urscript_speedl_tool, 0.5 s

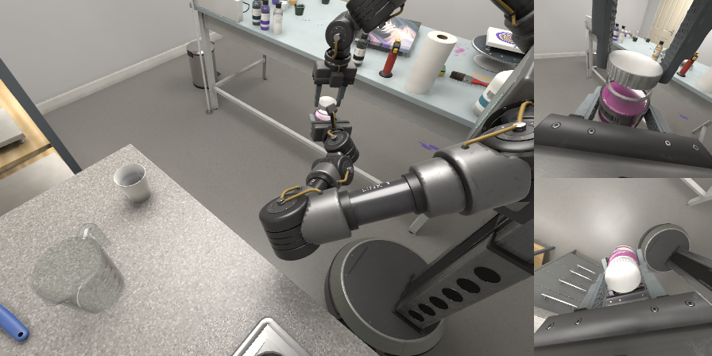R 199 500 720, 0 100 0, 100 0 3, 56. L 200 567 728, -7 26 96, 100 0 7, 67. Camera 652, 2 77 64, 100 -3 0

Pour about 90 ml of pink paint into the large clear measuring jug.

speedl(in_tool([0.000, 0.001, -0.048, 0.00, 0.00, 0.00]), a=5) # right
rq_move(140) # right
speedl(in_tool([0.000, 0.000, 0.000, 0.00, 0.00, 0.00]), a=5) # left
rq_move(119) # left
